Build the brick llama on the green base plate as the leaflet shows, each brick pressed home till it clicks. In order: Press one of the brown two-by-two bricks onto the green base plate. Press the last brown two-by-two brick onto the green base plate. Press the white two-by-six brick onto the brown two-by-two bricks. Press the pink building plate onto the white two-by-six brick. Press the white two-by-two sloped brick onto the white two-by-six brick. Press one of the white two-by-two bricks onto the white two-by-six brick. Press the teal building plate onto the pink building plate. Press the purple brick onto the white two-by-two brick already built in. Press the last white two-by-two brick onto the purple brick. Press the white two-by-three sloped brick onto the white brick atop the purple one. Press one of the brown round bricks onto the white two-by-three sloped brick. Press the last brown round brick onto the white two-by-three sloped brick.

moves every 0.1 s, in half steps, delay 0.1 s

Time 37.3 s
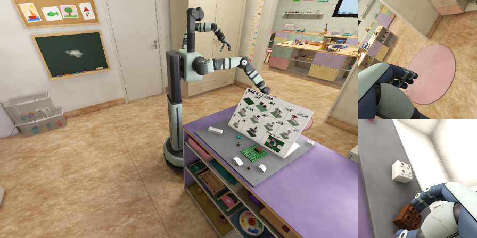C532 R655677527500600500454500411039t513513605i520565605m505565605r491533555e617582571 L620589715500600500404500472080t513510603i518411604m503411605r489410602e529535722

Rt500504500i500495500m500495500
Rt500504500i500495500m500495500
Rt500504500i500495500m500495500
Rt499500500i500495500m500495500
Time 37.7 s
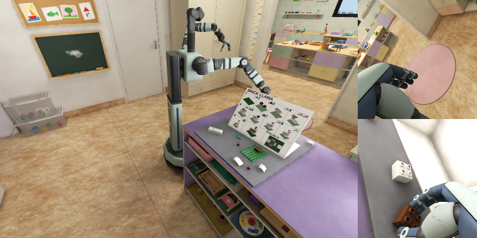C532 R655677527500600500454500411030t513517605i520559605m505559605r491533555e617582571 L620589715500600500404500472080t513510603i518411604m503411605r489410602e529535722

Rt500505499i500498499m500498499
Rt501516496i499495498m500495498r500501498
Rt502526492i499491497m500492496r500500497
R497492499t502526492i499489497m500489496
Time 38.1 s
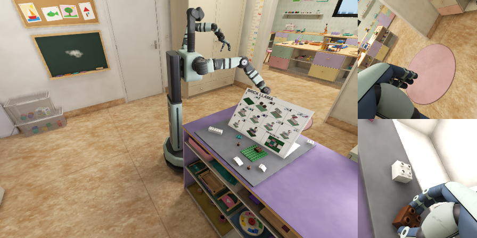C532 R655677527500600500454500411026t513519604i520558605m505558605r491534554e617582571 L620589715500600500404500472080t513510603i518411604m503411605r489410602e529535722

R497480499t502525492i499487496m499488495r500500498
R497464499r500500498
R496448497r500500498
R497430495t503525492i498487497m500488496r500500498
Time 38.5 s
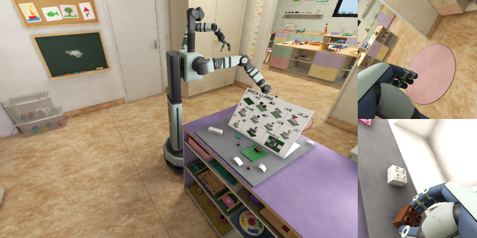C532 R655671527500600500454500411026t513519604i520557605m505558605r491534551e616579571 L620589715500600500404500472080t513510603i518411604m503411605r489410602e529535722

R498416492
R497404486500498500500r500501498
R494396478500496500500
R493392472500496500500e476438510
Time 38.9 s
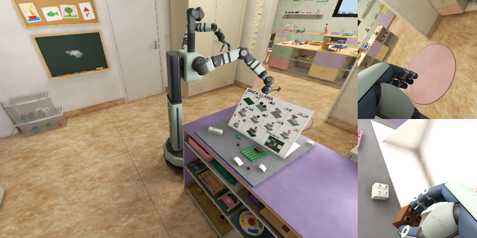C532 R655653525500600500454500411026t513519604i520557605m506558605r491534549e613566572 L620589715500600500404500472080t513510603i518411604m503411605r489410602e529535722

R496390469500494500500r500501498
R497392466500494500500
R495394462500494500500
R491398460498494501500
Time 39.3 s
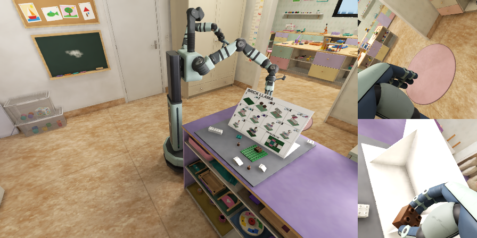C532 R655629518500600500458500409026t513519604i520557605m506558605r491535547e607552573 L620589715500600500404500472080t513510603i518411604m503411605r489410602e529535722

R489402459498492501500
R484404454500490500500
R478408446500490500500
R471416436500488500500
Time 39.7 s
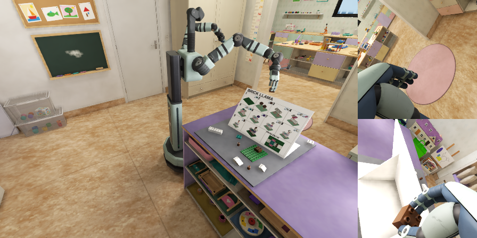C532 R652608508500600500464500407026t513519604i520557605m506558605r491536547e601544571 L620589715500600500404500472080t513510603i518411604m503411605r489410602e529535722

R462430427500484500500
R456456419500480500500
R449484409500476500500
R448512407500474500500
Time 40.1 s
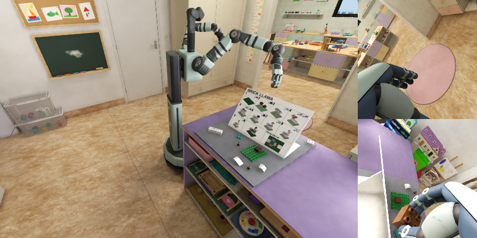C532 R644596492500600500477500403026t513519604i520557605m506558605r491536547e595537565 L620589715500600500404500472080t513510603i518411604m503411605r489410602e529535722

R449532409500472500500
R451546413500472500500
R453554418499474498500
R455560422499474498500
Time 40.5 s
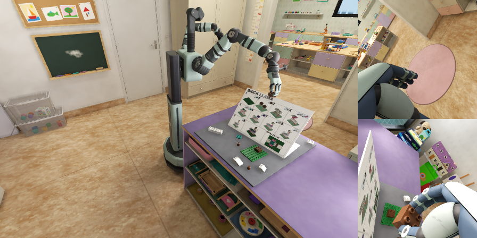C532 R633603472499600501497501400026t513519604i520557605m506558605r491536547e589534552 L620589715500600500404500472080t513510603i518411604m503411605r489410602e529535722

R452564425497474499500
R450568429498476501500
R451570433500476500500
R455572435499478498500
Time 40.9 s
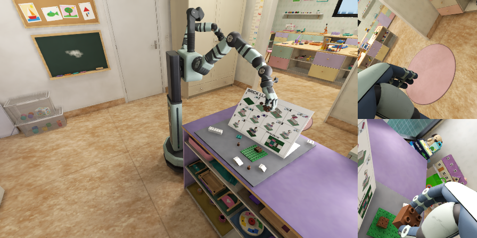C532 R622620454499600500519500402026t513519604i520557605m506558605r491536547e584540534 L620589715500600500404500472080t513510603i518411604m503411605r489410602e529535722

R454576438499478498500
R452580443500480500500
R451582446500482500500
R454582451499484498500
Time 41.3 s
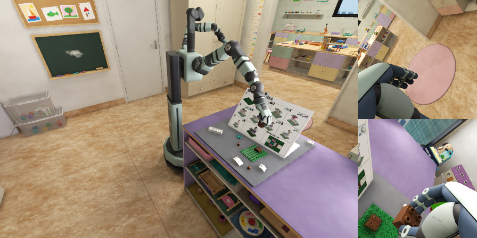C532 R613638441499600500533501406026t513519604i520557605m506558605r491536547e579551519 L620589714500600500404500472080t513510603i518411604m503411605r489410602e529535722

R456588455499484498500e490574447
R461590461499486498500e496582455
R466584468500488500500
R475580477500492500500
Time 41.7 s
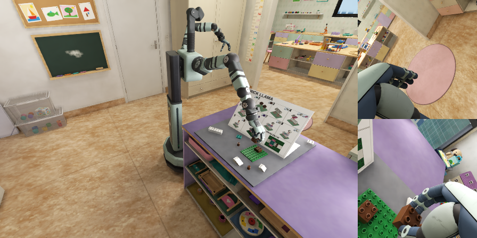C532 R605655433499600500542501409026t513519604i520557605m506558605r491536547e578563511 L620589715500600500404500472080t513510603i518411604m503411605r489410602e529535722

R485568487499496498500
R490554494499498498500t504525492i498487496r500501500
R495536498
R496522502
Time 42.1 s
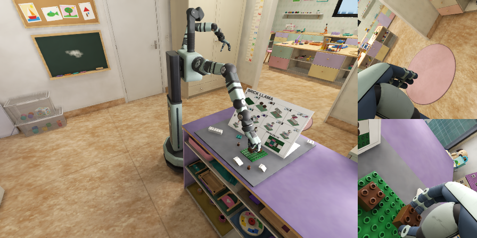C532 R603669430500600500545501411026t514519604i520557605m506557605r491536547e574576505 L620589714500600500404500472080t513510603i518411604m503411605r489410602e529535722

hold
hold
hold
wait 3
R497496504
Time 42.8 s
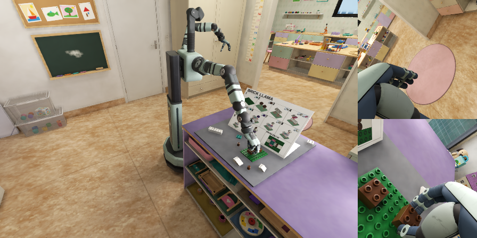C532 R603671430500600500545500411026t515519604i520557605m505557605r491536547e573579504 L620589715500600500404500472080t513510603i518411604m503411605r489410602e529535722

Rt501525492
hold
hold
R496506502499496498500
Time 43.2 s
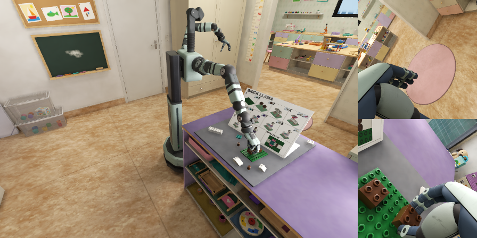C532 R603671430500600500545500411026t514519604i520557605m505557605r491536547e573578504 L620589715500600500404500472080t513510603i518411604m503411605r489410602e529535722

R495510503501494497500
R495510503501496497500
R498506501
hold
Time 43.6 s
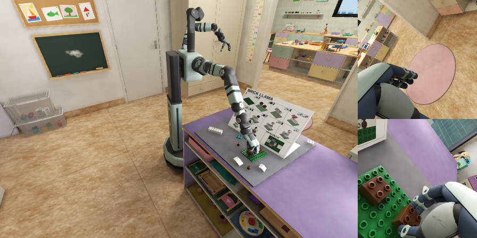C532 R602673431501600500548500412026t514519604i520557605m505557605r491536547e572580504 L620589714500600500404500472080t513510603i518411604m503411605r489410602e529535722

hold
hold
R496498502499500498500
R496500502499502498500
R496502502
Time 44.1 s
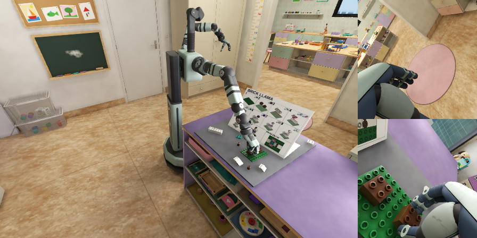C532 R602673431502600500548499412026t514519604i520557605m505557605r491536547e572581503 L620589715500600500404500472080t513510603i518411604m503411605r489410602e529535722

R497504504
R498504501
R498506501t500525492
R498512501
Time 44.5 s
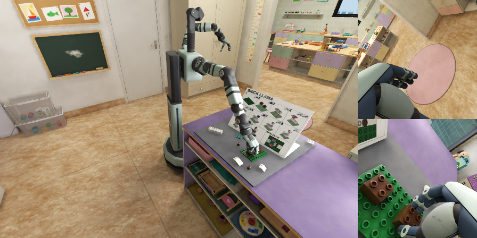C532 R602674431502600500547499412026t514519604i520557605m505557605r491536547e572582503 L620589715500600500404500472080t513510603i518411604m503411605r489410602e529535722

R496514502
R496516502
R496520502
R496520502
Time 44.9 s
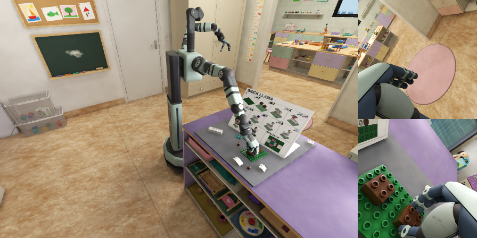C532 R602675431502600499547498412026t513519604i520557605m505557605r491536547e571583503 L620590715500600500404500472080t513510603i518411604m503411605r489410602e529535721

hold
R495514503
R495510503
R495504503
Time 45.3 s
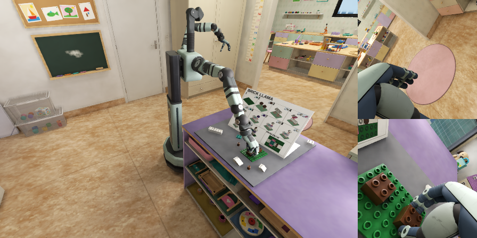C532 R602675431502600499547498412026t513519604i519557605m505557605r491536547e571583503 L620590715500600500404500472080t513510603i518411604m503411605r489410602e529535721

R495498503
hold
hold
hold
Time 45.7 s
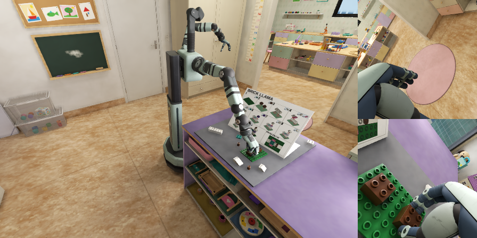C532 R602675431502600500547499412026t513519604i519557605m505557605r491536547e572582503 L620589714500600500404500472080t513510603i518411604m503411605r489410602e529535721

R497498504t500513497i500494498m500495498
R496496502t501500500i500499500m500499500
R498494501t500499500i500501500m500501500
R498492501
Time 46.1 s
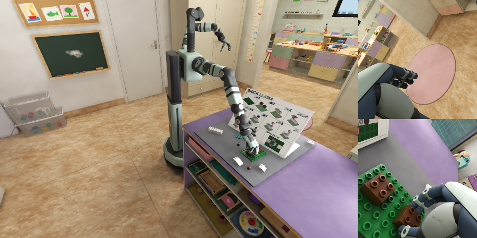C532 R602675431502600500547499412027t513518604i520558605m506558605r491536547e572582503 L620589715500600500404500472080t513510603i518411604m503411605r489410602e529535721

R498490501t500500499i500501500m500501500
R498488501i500501500m500501500
R498480501t500496500i500505500m500505500
R497474504t499492500i500508500m500508500r500499504
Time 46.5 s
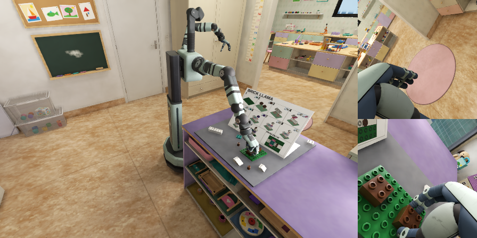C532 R602674431502600500547499412031t513516604i520559605m506559605r491536547e572581503 L620589715500600500404500472080t513510603i518411604m503411605r489410602e529535722

R491466513500506500500i500509500m500509500
R484462526500512500500t500496500r500499504
R470468544500522500500r500499504
R456478560500530500500r500499504
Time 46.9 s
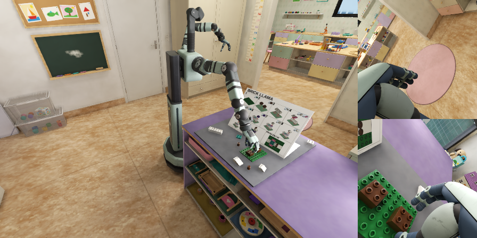C532 R601667433502600500543499410047t513509604i520568605m506569605r491535551e575573506 L620589714500600500404500472080t513510603i518411604m503411605r489410602e529535722

R448488575500536500500
R443494584501538502500r500499502
R438496586503540501500
R438496582503540501500e507458528
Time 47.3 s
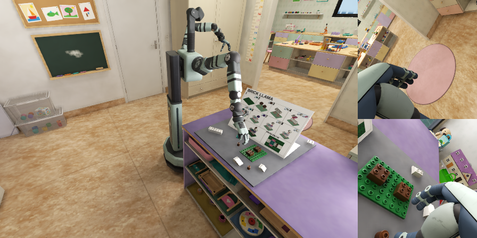C532 R590664449502600499519499402048t513509604i520569605m506569605r491534555e580560514 L620589715500600500404500472080t513510603i518411604m503411605r489410602e529535722

R436496583501540502500e506464526
R436494583501542502500e509470527
R439494584501542502500e511476526
R440492583501542502500
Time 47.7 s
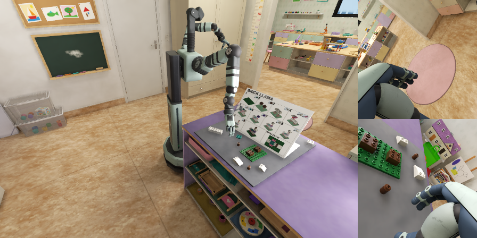C532 R577664466501600500488500401048t513509604i520569605m506569605r491533555e582552520 L620589715500600500404500472080t513510603i518411604m503411605r489410602e529535721

R447492577501538502500
R455496567501534502500
R462506554501528502500
R469516542501520502500
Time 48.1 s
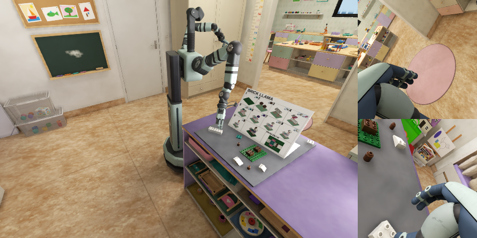C532 R565662484500600500458500409048t513509604i520569605m506569605r491533555e585549525 L620589715500600500404500472080t513510603i518411604m503411605r489410602e529535722

R480520523502512499500
R487520511502506499500
R495512504500502500500
R498504501
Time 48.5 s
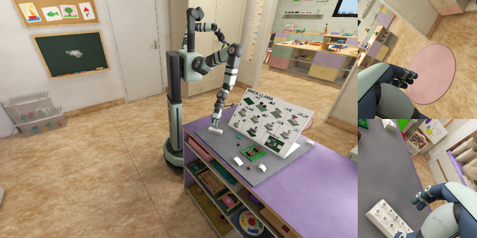C532 R562666489500600500451500413048t513509604i520569605m506569605r491533555e586552523 L620589715500600500404500472080t513510603i518411604m503411605r489410602e529535722

hold
hold
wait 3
R499500498
hold
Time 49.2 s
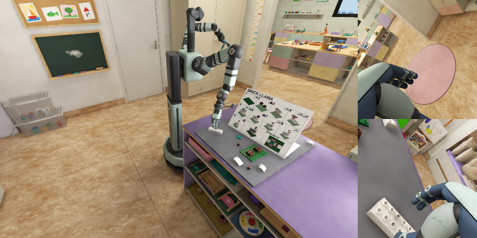C532 R562667489500600500451500413048t513509604i520569605m506569605r491533555e586553523 L620589715500600500404500472080t513510603i518411604m503411605r489410602e529535722

R498500501
hold
hold
R496508502
R495516503
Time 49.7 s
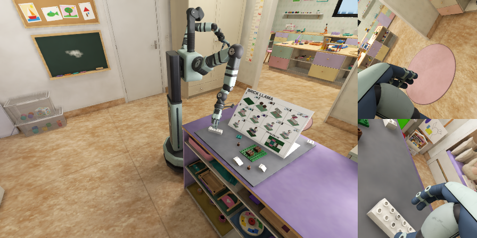C532 R562667489500600500451500413048t513509604i520569605m506569605r491533555e586553523 L620589715500600500404500472080t513510603i518411604m503411605r489410602e529535722

R495518503
R495518504
R496520502
R496522500
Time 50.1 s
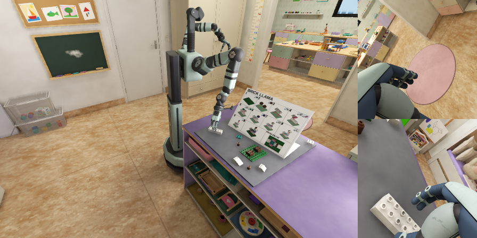C532 R561671489500600500451500413048t513509604i520569605m506569605r491533555e587557521 L620589715500600500404500472080t513510603i518411604m503411605r489410602e529535722

R498522501
R498518501
R498510501
R498504501
